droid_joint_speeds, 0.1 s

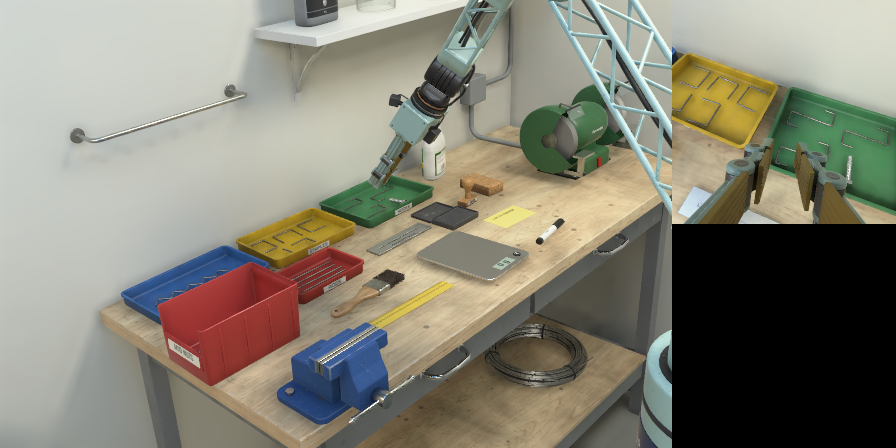R joints 64 43 94 55 23 98, 558 -840 140, 49 -27 -83, -50 -87 -1, 31. Torso joints 161. Base. Camera 549 1041 873, 6 -91 -42, -100 -4 -7

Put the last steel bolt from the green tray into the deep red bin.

[0.14, 0.23, -0.21, 0.10, -0.10, 0.10, 0.83, 0.000, 0.000, 0.000, 0.00]
